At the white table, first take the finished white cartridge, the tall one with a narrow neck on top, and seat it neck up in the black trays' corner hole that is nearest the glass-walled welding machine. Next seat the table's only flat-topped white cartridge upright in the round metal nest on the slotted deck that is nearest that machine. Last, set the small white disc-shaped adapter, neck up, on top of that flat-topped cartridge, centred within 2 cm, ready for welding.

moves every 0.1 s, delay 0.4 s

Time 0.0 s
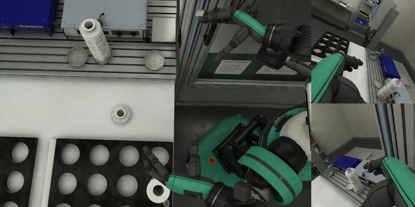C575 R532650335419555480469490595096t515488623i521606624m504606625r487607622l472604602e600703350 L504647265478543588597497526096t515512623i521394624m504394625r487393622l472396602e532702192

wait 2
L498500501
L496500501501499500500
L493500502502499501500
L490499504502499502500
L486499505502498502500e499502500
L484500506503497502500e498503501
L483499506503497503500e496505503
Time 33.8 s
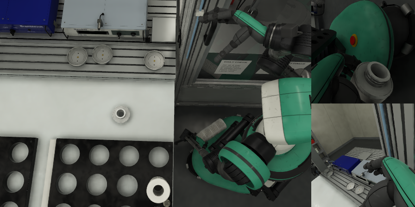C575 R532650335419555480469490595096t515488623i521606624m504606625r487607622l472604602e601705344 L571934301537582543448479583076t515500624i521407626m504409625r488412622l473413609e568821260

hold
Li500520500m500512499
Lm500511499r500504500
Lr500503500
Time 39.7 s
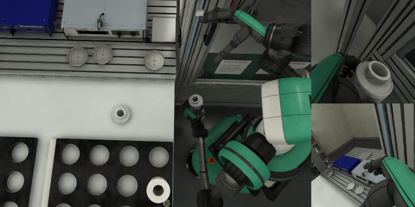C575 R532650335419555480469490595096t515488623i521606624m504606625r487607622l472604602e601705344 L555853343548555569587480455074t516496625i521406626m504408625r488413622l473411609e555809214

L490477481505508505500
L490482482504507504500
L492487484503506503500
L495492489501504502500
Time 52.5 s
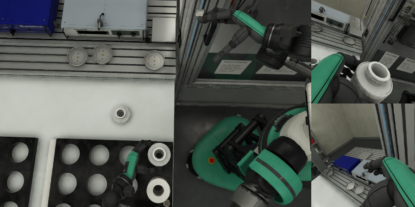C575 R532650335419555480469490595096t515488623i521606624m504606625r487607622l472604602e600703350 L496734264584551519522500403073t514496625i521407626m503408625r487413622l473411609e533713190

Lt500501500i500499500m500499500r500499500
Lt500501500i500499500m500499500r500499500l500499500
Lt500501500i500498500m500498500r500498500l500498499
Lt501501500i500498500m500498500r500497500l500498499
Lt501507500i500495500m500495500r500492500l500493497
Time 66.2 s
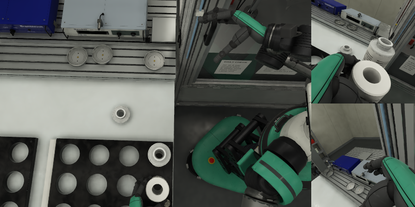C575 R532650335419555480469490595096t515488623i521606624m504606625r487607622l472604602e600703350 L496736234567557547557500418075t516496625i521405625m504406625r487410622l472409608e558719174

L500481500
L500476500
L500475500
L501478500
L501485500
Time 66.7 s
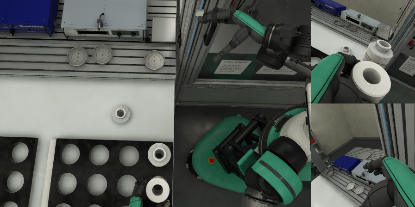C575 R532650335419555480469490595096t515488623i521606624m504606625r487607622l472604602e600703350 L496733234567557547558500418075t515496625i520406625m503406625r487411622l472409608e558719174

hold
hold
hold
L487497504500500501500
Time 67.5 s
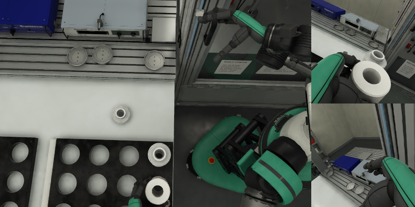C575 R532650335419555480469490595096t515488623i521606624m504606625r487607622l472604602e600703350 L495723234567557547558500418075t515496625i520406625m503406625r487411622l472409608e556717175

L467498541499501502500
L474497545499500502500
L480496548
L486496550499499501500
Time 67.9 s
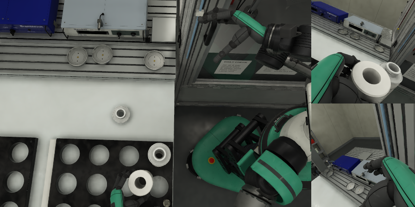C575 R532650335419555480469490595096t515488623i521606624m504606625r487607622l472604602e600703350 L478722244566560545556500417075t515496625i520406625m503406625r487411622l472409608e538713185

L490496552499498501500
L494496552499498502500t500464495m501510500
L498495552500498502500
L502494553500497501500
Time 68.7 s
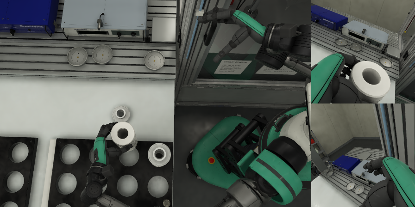C575 R532650335419555480469490595096t515488623i521606624m504606625r487607622l472604602e600703350 L467720284564563545558500418075t514496625i520406625m504406625r487411622l472409608e522710202

L512493551500496501500
L514495551500496501500t503465495
L515495550500496501500
L517495550500496501500
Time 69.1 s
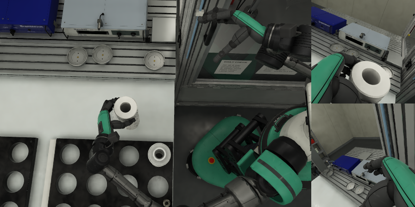C575 R532650335419555480469490595096t515488623i521606624m504606625r487607622l472604602e600703350 L470718306561564547561500421075t514496625i520406625m504406625r487411622l472409608e518709210

L518495550500495501500e494491521
L519494549500495501500
L520494548500495501500
L521496548499495501500
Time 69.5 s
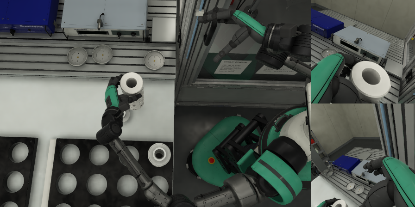C575 R532650335419555480469490595096t515488623i521606624m504606625r487607622l472604602e600703350 L475717328558565549565500424075t514496625i520406625m504406625r487411622l472409608e515707219

L521496548500495501500
L522497547500495501500e498488530
L522498545500495501500e502485530
L521498540500495501500
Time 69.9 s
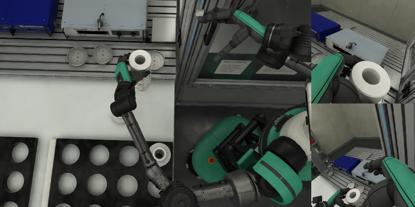C575 R532650335419555480469490595096t515488623i521606624m504606625r487607622l472604602e600703350 L483715349554566553570500428075t514496624i520406625m504406625r487411622l472409608e512704229

L519502534499495501500
L514503525499495501500
L510506517499496501500
L505503508500497501500
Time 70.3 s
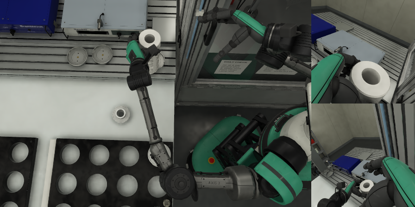C575 R532650335419555480469490595096t515488623i521606624m504606625r487607622l472604602e600703350 L493715368550567556574500433075t514496624i520406625m504406625r487411622l472409608e512699242

hold
Lt503465495r500506500
hold
hold
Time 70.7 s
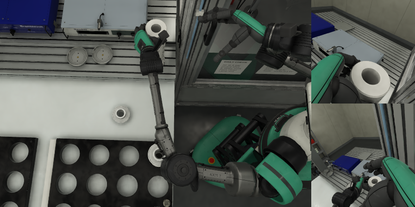C575 R532650335419555480469490595096t515488623i521606624m504606625r487607622l472604602e600703350 L498717379546568557578500438075t514496624i520406625m504406625r487411622l472409608e513696251

hold
L499500498
L498501495501500500500
L498501494
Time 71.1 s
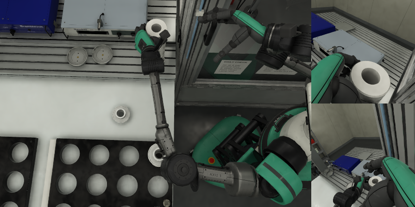C575 R532650335419555480469490595096t515488623i521606624m504606625r487607622l472604602e600703350 L498717379545568558579501438075t515496624i520406625m504406625r487411622l472409608e513696251

L498501494501500499500
L498501494502500499500
L498502494
L498502495501500500500
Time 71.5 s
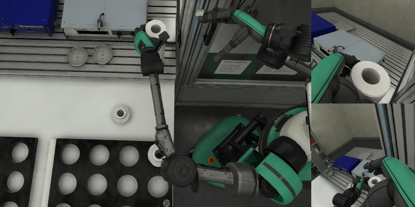C575 R532650335419555480469490595096t515488623i521606624m504606625r487607622l472604602e600703350 L497718377545568558579501438075t515496624i520406625m504406625r487412622l472409608e513696250

L497501495
hold
L500499498
hold
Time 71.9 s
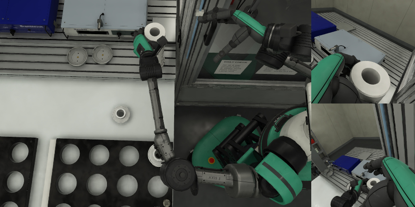C575 R532650335419555480469490595096t515488623i521606624m504606625r487607622l472604602e600703350 L496719375545566560579501438075t515496624i520406625m504406625r487412622l472409608e512698248

hold
L501501500501500499500
L501503500
L501504500
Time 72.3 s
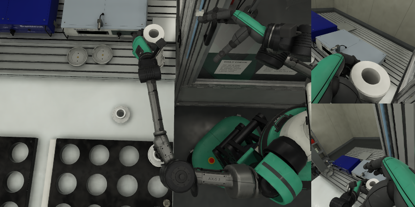C575 R532650335419555480469490595096t515488623i521606624m504606625r487607622l472604602e600703350 L496720374545566560579502438075t515496624i520406625m504406625r487412622l472409608e512698247

L500504500
L500505500
L500505499
L501506499
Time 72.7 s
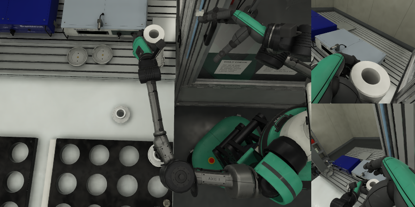C575 R532650335419555480469490595096t515488623i521606624m504606625r487607622l472604602e600703350 L496721374546565560579501438075t515496624i520406625m504406625r487412622l472409608e512699246

L500507499t500465495i499523500r501504500
hold
hold
Lt498465495i499523500
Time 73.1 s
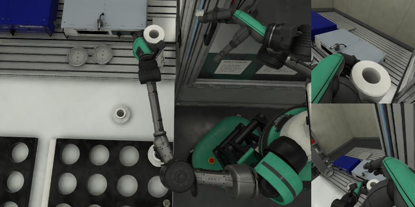C575 R533650335419555480469490595096t515488623i521606624m504606625r487607622l472604602e600703350 L496722375546565561579502438075t517496624i521406625m504406625r487412622l472409608e512700246

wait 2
L500501500
L500496499t497465495
L499495499
L498494498
Lr501506500
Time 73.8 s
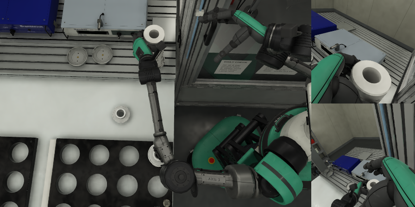C575 R533650335419555480469490595096t515488623i521606624m504606625r487607622l472604602e600703350 L496722375546565561579502438075t518496624i521406625m504406625r488412622l472409608e512700246

L500496499
hold
L500498500
Lt503465495
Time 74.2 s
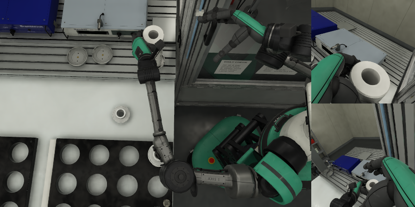C575 R532650335419555480469490595096t515488623i521606624m504606625r487607622l472604602e600703350 L495721374546565560579501438075t513496624i521406625m504406625r487411622l472409608e512700246

L503499500
L506498500e502495497
L505498499
hold
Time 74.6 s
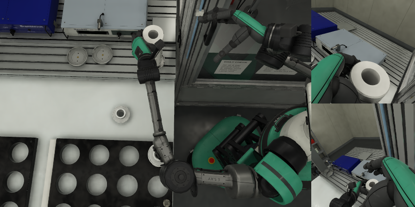C575 R532650335419555480469490595096t515488623i521606624m504606625r487607622l472604602e600703350 L495720374546565560579501438075t513496624i521406625m504406625r487411622l472409608e512699246

Lt504465495
hold
hold
hold
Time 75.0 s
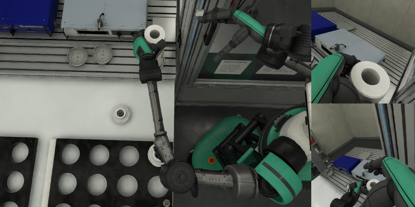C575 R532650335419555480469490595096t515488623i521606624m504606625r487607622l472604602e600703350 L497720374546565560579501438075t513496624i521406625m504406625r487411622l472409608e512698246

hold
hold
hold
hold
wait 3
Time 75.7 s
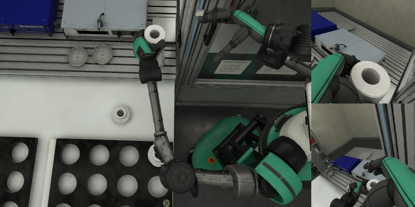C575 R532650335419555480469490595096t515488623i521606624m504606625r487607622l472604602e600703350 L496720374546565560579501438075t515496624i521406625m504406625r487412622l472409608e512698246

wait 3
L499498498
L497498497
L495499497
L496500497
L498501498
L500503499
L500503499
L500503499
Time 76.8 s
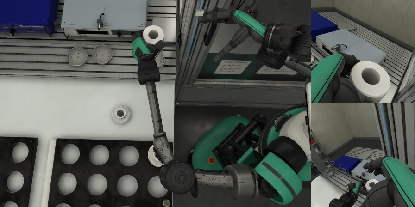C575 R532650335419555480469490595096t515488623i521606624m504606625r487607622l472604602e600703350 L495720373546565560579501438075t515496624i521406625m504406625r487412622l472409608e512699246

hold
L501502500
hold
hold
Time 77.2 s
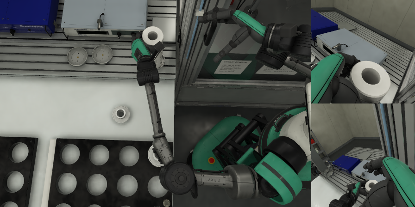C575 R532650335419555480469490595096t515488623i521606624m504606625r487607622l472604602e600703350 L494722373546565561579502438075t515496624i521406625m504406625r487412622l472409608e512699245

L504500505497500502500
L509499511494500504500
L511499514492500505500
L511499514493500505500
L509498511496499503500
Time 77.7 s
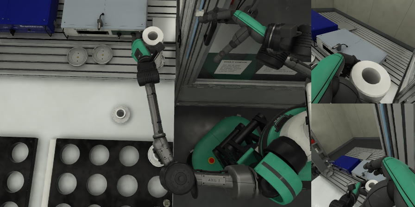C575 R532650335419555480469490595096t515488623i521606624m504606625r487607622l472604602e600703350 L495722373545566560579502438075t516496624i521406625m504406625r488412622l472409608e512699246

L507498507
L505498505500500500500
L504498505i499523500r501504500
L501499502501500499500
